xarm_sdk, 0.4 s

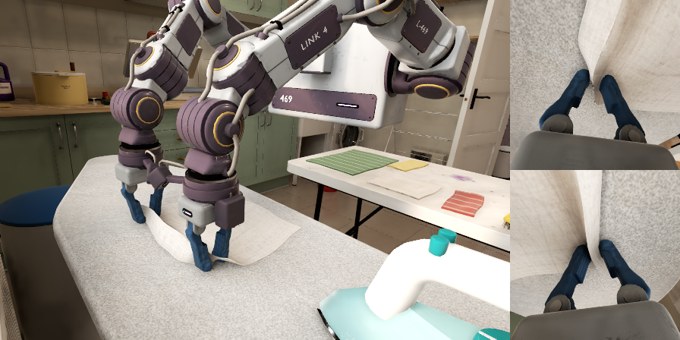R 466 -91 894, -1 0 -100, 100 -1 -1, 11. L 472 86 895, -1 0 -100, -100 1 1, 12. Base. Camera 708 357 1135, -72 -62 -31, -66 75 4
right.set_servo_cartesian([465.7, -91.0, 894.4, -179.5, -0.3, 89.1])
right.set_gripper_position(124)
left.set_servo_cartesian([471.6, 86.0, 894.6, 179.5, 0.0, -90.5])
left.set_gripper_position(143)
base.move(0.0, 0.0, 0.0)

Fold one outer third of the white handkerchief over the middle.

right.set_servo_cartesian([467.8, -91.6, 892.4, -180.0, 0.1, 89.1])
right.set_gripper_position(65)
left.set_servo_cartesian([473.3, 86.3, 892.4, 180.0, 0.0, -90.5])
left.set_gripper_position(63)
base.move(-0.1, 0.1, 0.0)
